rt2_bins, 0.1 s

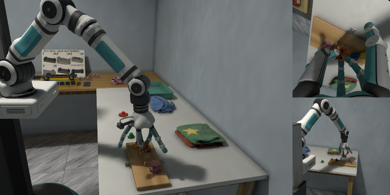R 614 -218 111, 8 -2 -100, 37 93 1, 14, tips 0 -16 146, 90 -29 145, 9 12 146, -9 12 146, -98 -31 142. Camera 536 -949 589, 11 93 -35, 99 -10 4

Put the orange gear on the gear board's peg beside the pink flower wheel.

0 128 123 121 130 134 126 254 128 128 128 128 128 128 128 128 128 128 128 128 128 128 128
